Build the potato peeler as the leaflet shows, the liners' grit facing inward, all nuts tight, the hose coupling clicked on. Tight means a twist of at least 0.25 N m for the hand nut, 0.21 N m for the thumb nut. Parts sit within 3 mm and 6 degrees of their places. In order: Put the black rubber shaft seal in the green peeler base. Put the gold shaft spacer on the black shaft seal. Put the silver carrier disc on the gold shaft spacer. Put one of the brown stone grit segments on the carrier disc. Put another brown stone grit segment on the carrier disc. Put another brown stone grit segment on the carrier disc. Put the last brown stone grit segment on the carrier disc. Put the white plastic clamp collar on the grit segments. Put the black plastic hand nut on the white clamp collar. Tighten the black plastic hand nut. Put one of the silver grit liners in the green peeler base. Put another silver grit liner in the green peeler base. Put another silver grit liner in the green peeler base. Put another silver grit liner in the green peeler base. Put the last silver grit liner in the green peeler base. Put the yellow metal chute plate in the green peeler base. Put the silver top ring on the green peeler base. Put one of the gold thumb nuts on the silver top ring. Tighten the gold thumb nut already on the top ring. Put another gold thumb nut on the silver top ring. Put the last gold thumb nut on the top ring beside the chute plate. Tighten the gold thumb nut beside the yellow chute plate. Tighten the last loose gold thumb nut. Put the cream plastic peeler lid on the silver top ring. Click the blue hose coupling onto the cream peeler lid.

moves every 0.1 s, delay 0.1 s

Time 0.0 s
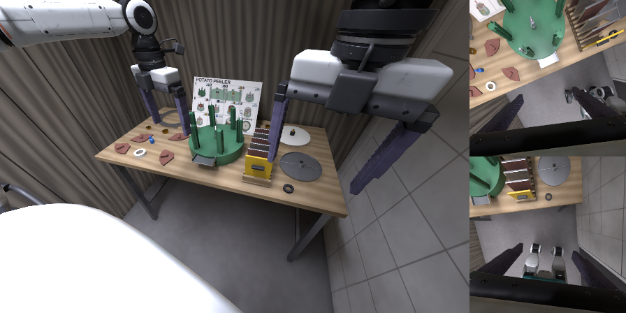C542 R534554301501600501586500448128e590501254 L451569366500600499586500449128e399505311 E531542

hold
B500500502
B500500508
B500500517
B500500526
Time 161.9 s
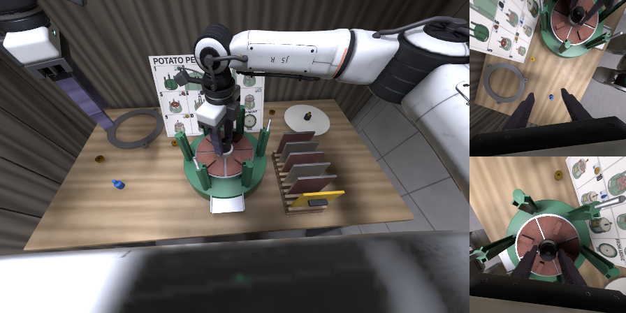C556 R494601330499600501544499590054e566530312 L424567329499600499556500417070e379522272 E497556

hold
R500500500500500500460
R500500500500500500460
R500500500500500500460
R500500499500500500460
hold
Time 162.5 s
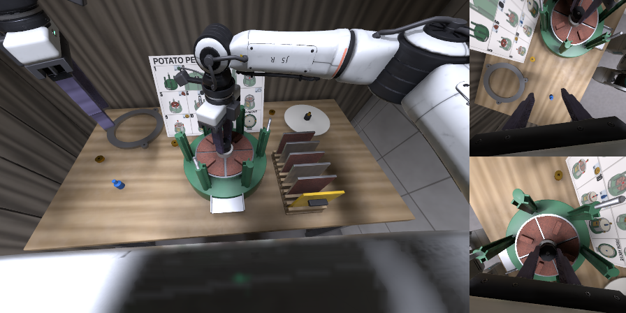C556 R494601330499600501544499590040e566530312 L424567329499600499556500417070e379522272 E497556

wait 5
R500500499500508500500
R500500499500517500500
R500500499500526500500
R500500499500535500500
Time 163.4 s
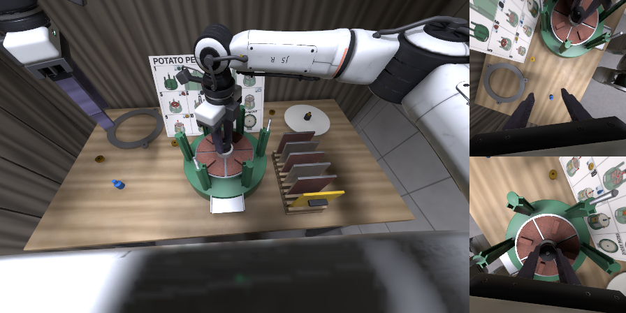C556 R494601330499600501559499581040e566530312 L424567329499600499556500417070e379522272 E497556

R500500499500543500500
R500500499500549500500e499495500
R500500499500551500500e499494500
R500501499500551500500
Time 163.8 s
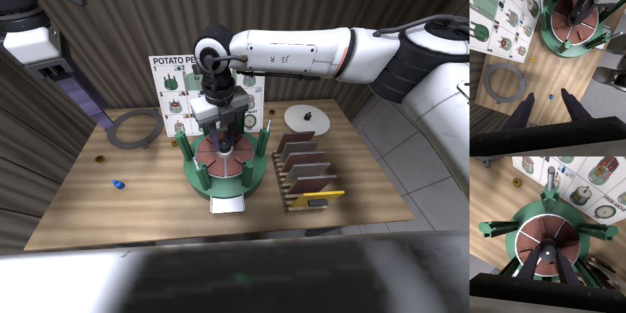C556 R493601330500600502596499528040e566529312 L424567329499600499556500417070e379522272 E497556

R500500499500552500500
R500500499500552500500
R500500499500551500500
R500500499500551500500
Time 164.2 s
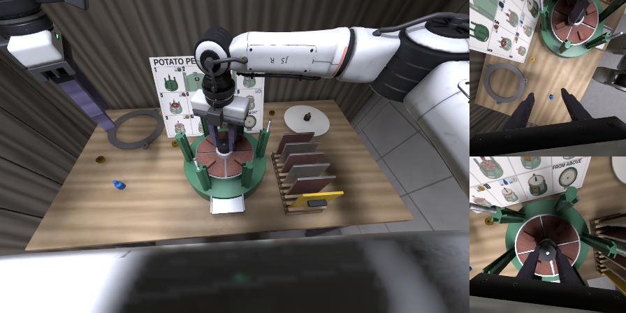C556 R493602330501600501588499453040e566529312 L424568329499600499556500417070e378522272 E497556

R500501499500552500500
R500501499500552500500
R500501499500552500500e500494499
R500501499500551500500
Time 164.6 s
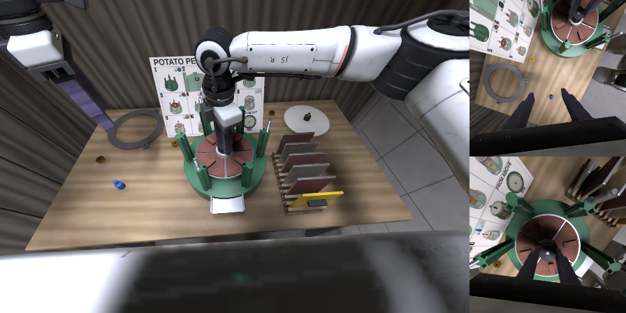C556 R492602331502600500530499404040e566527312 L424568329499600499556500417070e379522272 E497556

R500501499501551500500
R500501499501551500500
R500501499500551500500
R500501499500551500500
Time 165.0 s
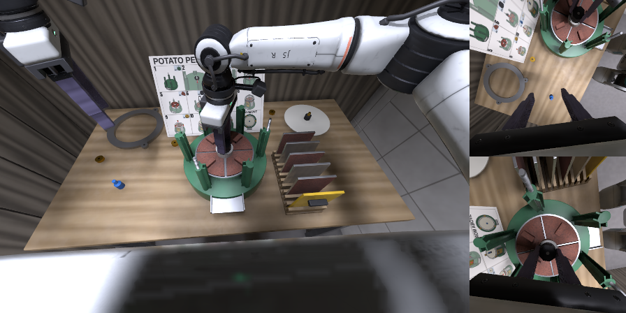C556 R493601331501600499455499411040e566525312 L424567329499600499556500417070e379522272 E497556

R500501499500551500500
R500501499500551500500
R500501499500551500500
R500501500500551500500
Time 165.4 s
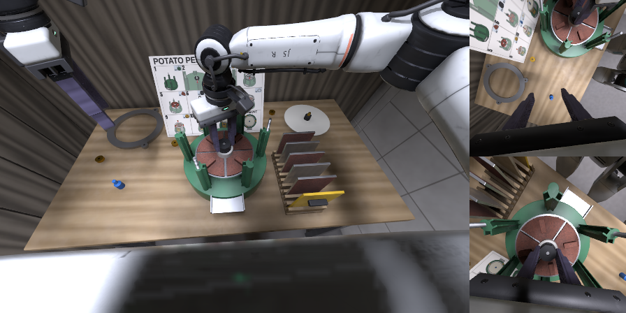C556 R493601332500600499405499468040e566524312 L424567329499600499556500417070e379522272 E497556

R500501500500551500500e498492499
R500501500500551500500
R500501500500551500500
R500501500500550500500
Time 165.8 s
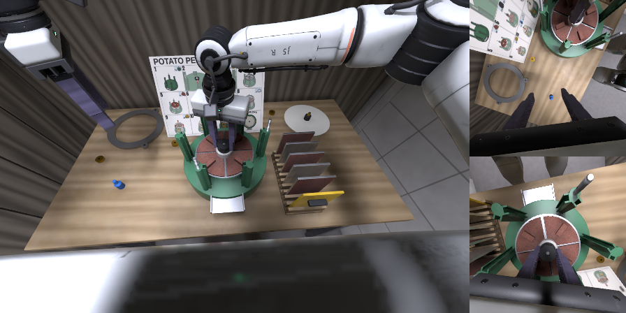C556 R494601332499600499410499544040e565521311 L424567329499600499556500417070e379522272 E497556

R500501500500546500500
R500501500500540500500
R500501500500530500500
R500501500500520500500
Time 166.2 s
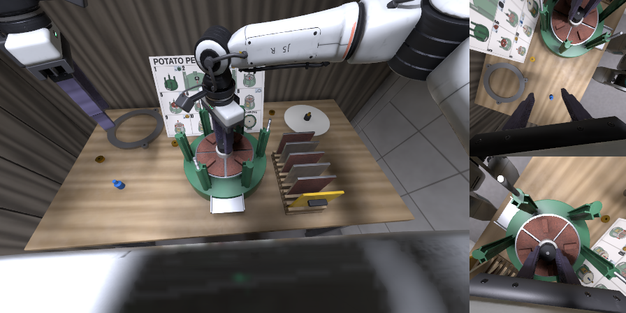C556 R494601331499600500455499589040e564519311 L424567329499600499556500417070e379522272 E497556

R500501499500511500500
hold
hold
R500501499500499500515
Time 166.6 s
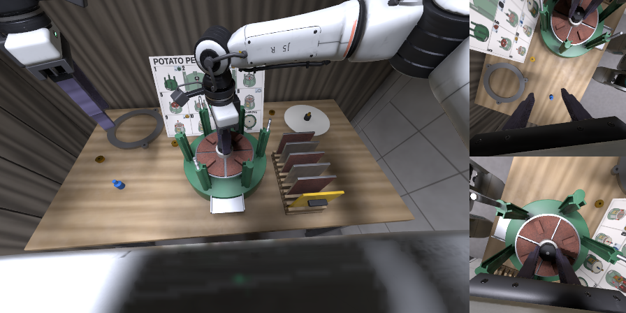C556 R494601331499600500468499595040e564519311 L424567329499600499556500417070e379522272 E497556

R500501499500499500514
hold
hold
R500500501500500500500
hold
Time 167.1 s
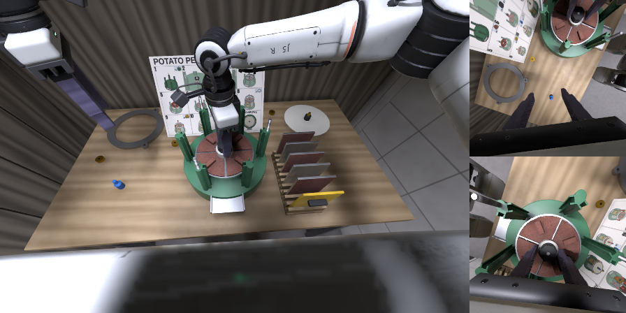C556 R494602331499600500468499595054e564519311 L424567329499600499556500417070e379522272 E497556

hold
hold
R500499500500492500500
R500499500500483500500
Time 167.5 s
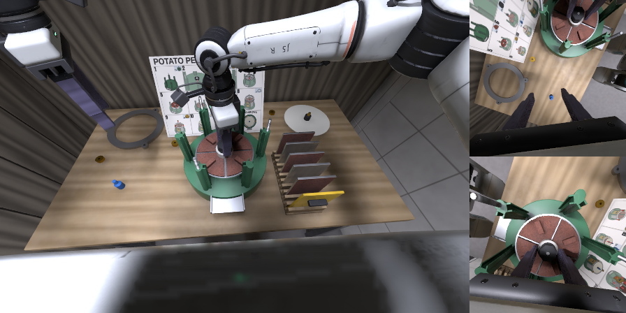C556 R494601331499600500463500593054e564519311 L424567329499600499556500417070e379522272 E497556

R500500500500474500500
R500500500500466500500
R500500500500457500500
R500500500500452500500
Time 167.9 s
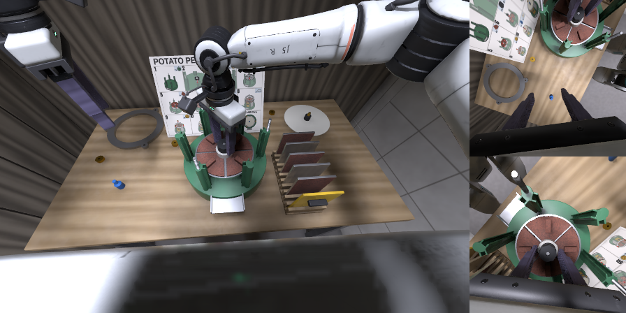C556 R494601331499600499423500563054e565521311 L424567329499600499556500417070e379522272 E497556

R500501500500450500500
R500500500500449500500
R500500500500449500500
R500500500500449500500
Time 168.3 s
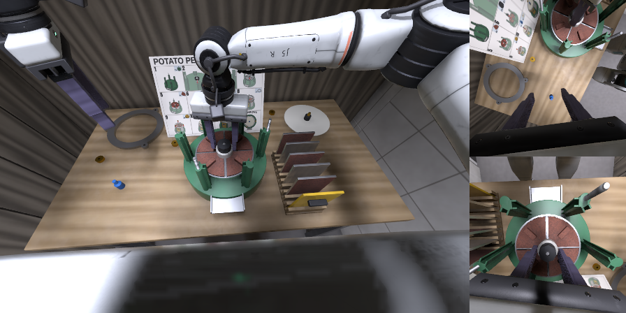C556 R493601332500600499400500492054e565524312 L424567329499600499556500417070e379522272 E497556

R500500500500449500500
R500500500500449500500
R500500500500449500500
R499500500500449500500e501500500
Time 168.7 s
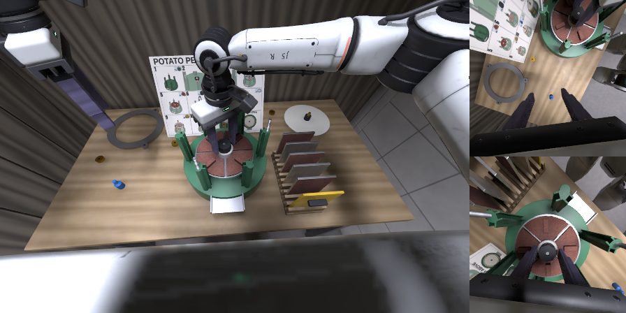C556 R493601331501600499435500424054e565526312 L424567329499600499556500417070e379522272 E497556

R500500500500449500500
R500500500500449500500
R500500500500450500500
R500500500500450500500
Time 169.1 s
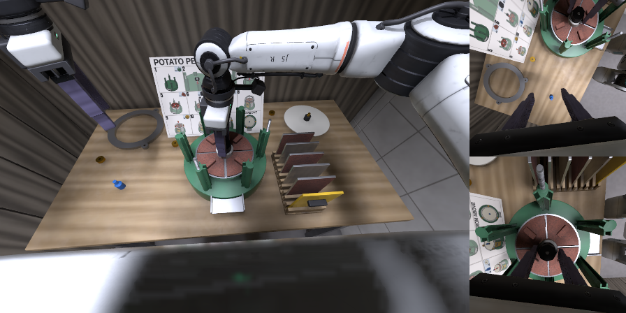C556 R492602331501600500506500400054e566527312 L424568329499600499556500417070e379522272 E497556

R500500500500449500500
R500500500499449500500
R501500500499449500500
R500500500500449500500
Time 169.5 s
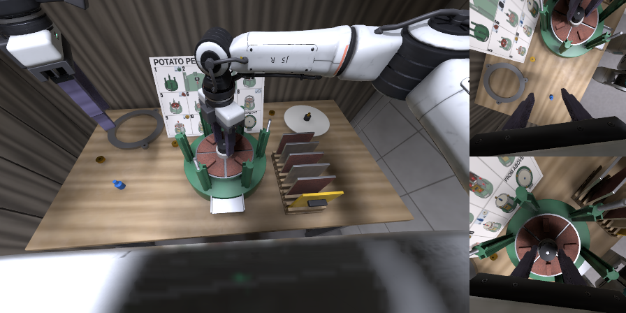C556 R492602330501600500574499433054e566529312 L424568329499600499556500417070e379522272 E497556

R500500500500449500500
R500500500500449500500
R500500500500449500500
R500500500500449500500
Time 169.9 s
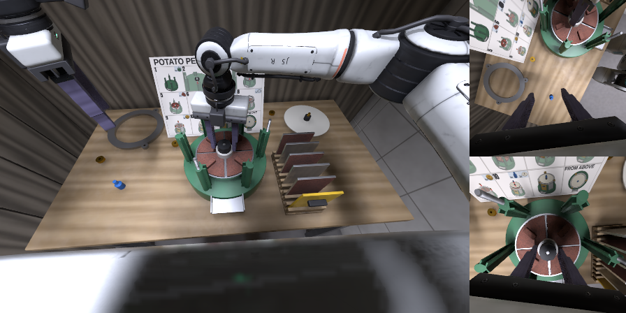C556 R493602330500600501600500504054e566530312 L424567329499600499556500417070e379522272 E497556

R500500500500449500500
R500500500501450500500
R500500500501455500500
R500500500500461499500
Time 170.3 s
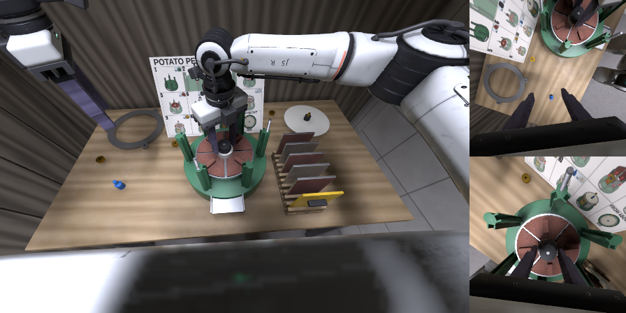C556 R494602330499600502571499570054e566531312 L424567329499600499556500417070e379522272 E497556

R500500500500470499500
R500500500500480500500
R500500500500490500500
R500500500500497500500
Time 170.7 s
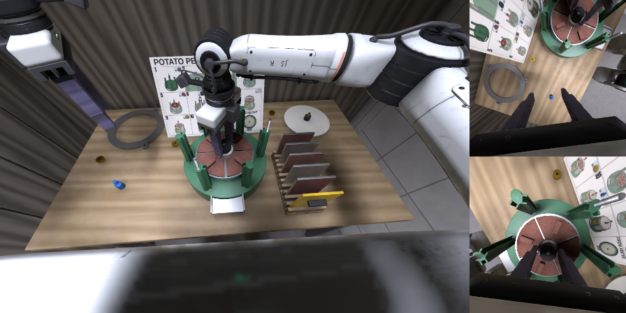C556 R494602330499600501544499590054e566531312 L424567329499600499556500417070e378522272 E497556

hold
hold
R500500500500500500460
R500500500500500500460
R500500500500500500460
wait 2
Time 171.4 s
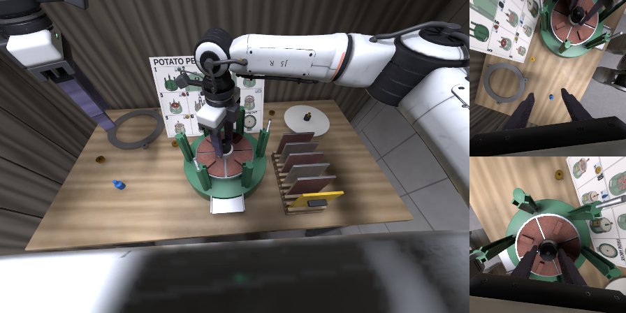C556 R494602330499600501544499590040e566531312 L424567329499600499556500417070e379522272 E497556

R499500499500500500460
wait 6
R500500499500507500500
R500500499500516500500
R500500500500527500500
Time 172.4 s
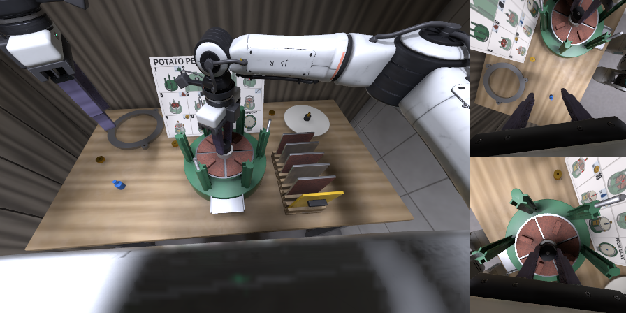C556 R494602330500600501551499586040e566531312 L424568329499600499556500417070e379522272 E497556

R500500500500536500500e499496500
R500500500500543500500e500495499
R500500500500548500500 Le500502500
R500500500500550500500
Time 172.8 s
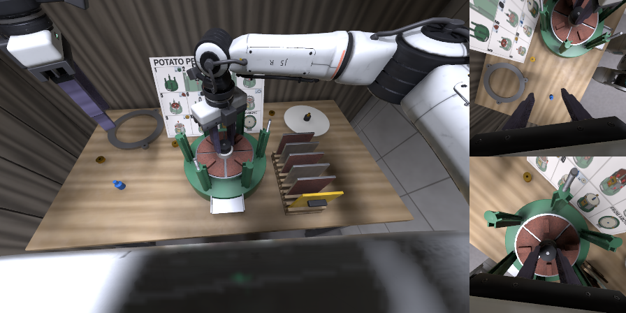C556 R494600330500600501589499545040e566528312 L424566329499600499556500417070e379521272 E497556

R500500500500551501500
R500501500500551500500
R499501500500551500500
R499501500500551500500
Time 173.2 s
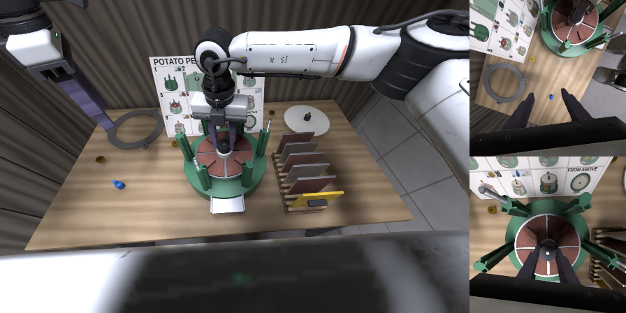C556 R493602330501600501595499470040e566528312 L424567329499600499556500417070e379522272 E497556

R500501500501551500500
R500501500501551500500
R500501500500551500500
R500501500500551500500
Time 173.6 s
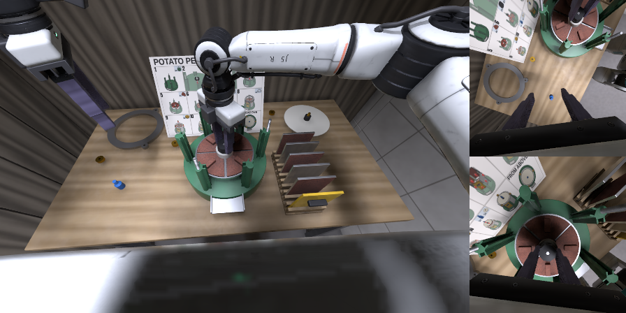C556 R492602331502600500547499412040e566527312 L424567329499600499556500417070e379522272 E497556

R500501500501551500500
R500501500501551500500
R500501500501551500500
R500501500501551500500
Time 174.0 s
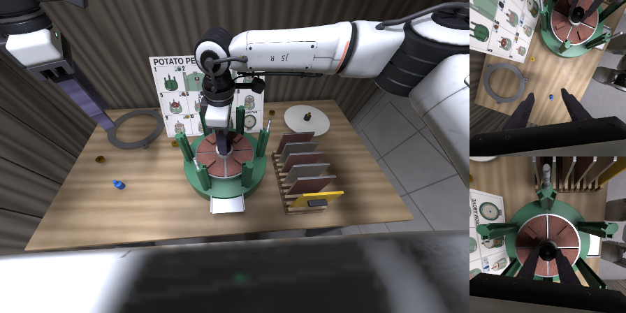C556 R492602331501600499472499404040e566526312 L424567329499600499556500417070e379522272 E497556

R500501500501551500500
R500500499501552500500
R500500499500552500500
R500500499500552500500
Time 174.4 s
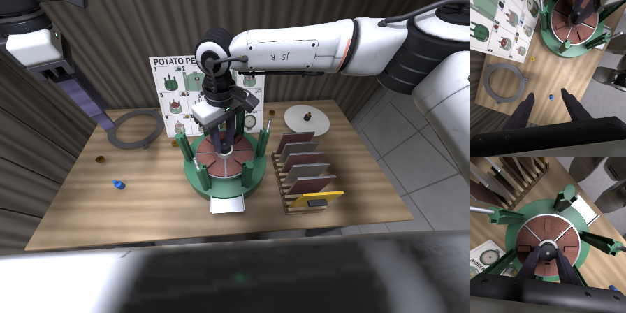C556 R493602332500600499413499450040e566525312 L424567329499600499556500417070e379522272 E497556

R499500499500552500500e497492499
R499500499500552500500
R499500499500553500500
R500500500500554500500
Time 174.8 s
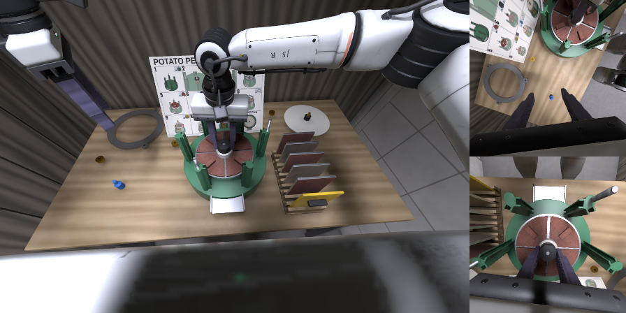C556 R494602331499600499403499523043e565522311 L424567329499600499556500417070e379522272 E497556

R500500501500553500500
R500500500500548500500
R501500500500541500500
R501500500500531500500
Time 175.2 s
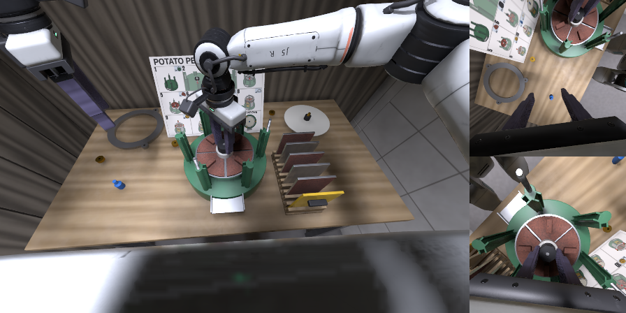C556 R494602331499600500443499582042e564520311 L424567329499600499556500417070e379522272 E497556

R501500500499522500500
R501500500499513500500
R502500500
hold
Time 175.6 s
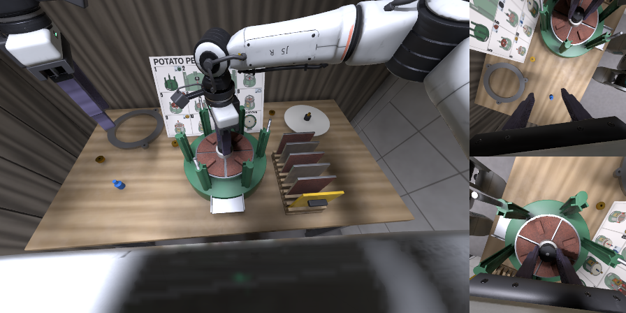C556 R494602331498600500466499594044e564520311 L424567329499600499556500417070e379522272 E497556

hold
R501500500500501499515
hold
R502500500500501500500
hold
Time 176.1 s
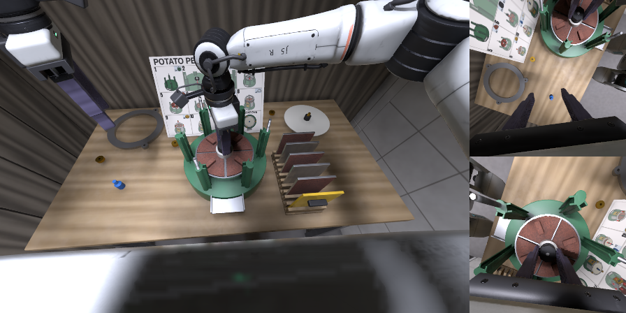C556 R494602331499600500467499594043e564520311 L424567329499600499556500417070e379522272 E497556

hold
hold
R499500500
hold
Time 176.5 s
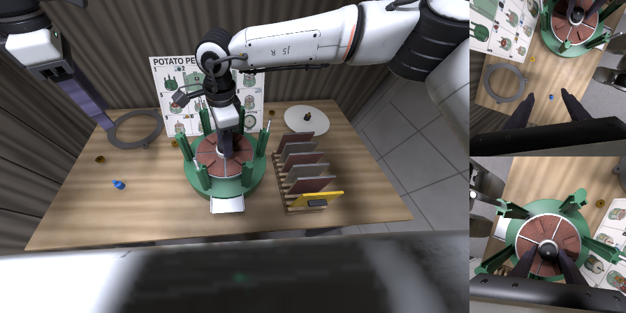C556 R495602331499600500468500595058e565520311 L424567329499600499556500417070e379522272 E497556

hold
hold
R500498500 L500498500
R500491500e499489499 L500492500e500491499
R500483500e499481499 L500483500e500483499
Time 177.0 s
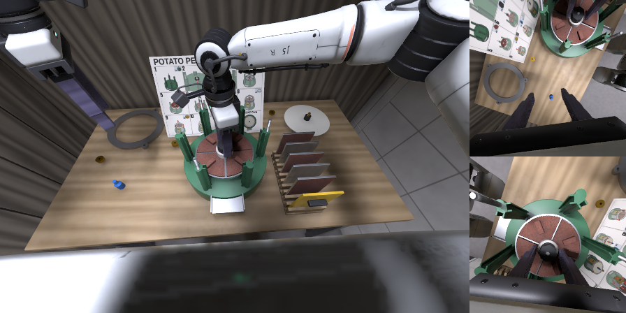C556 R494601331499600500468500595058e565518311 L424567329499600499556500417070e379521272 E497556

R500477500e499478499 L500476500e500480500
R500478500e500480500 L500478500e500481501
R500478500e500479500 L500479500e500480500
R500480500e500480500 L500480500e500480500
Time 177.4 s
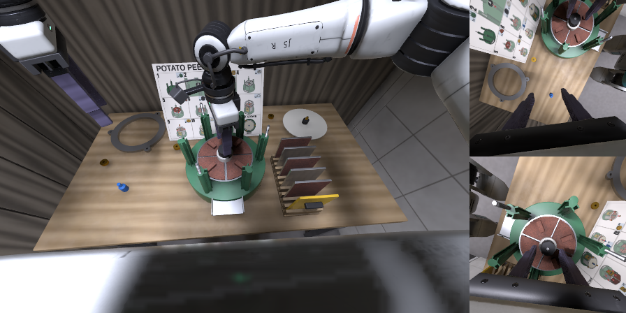C556 R494600331499600500467499595058e564517311 L424565329499600500556500417070e379520272 E497556

R500482500e500481500 L500482500e500481500
R500488500e499484501 L500488500e499483499
hold
hold
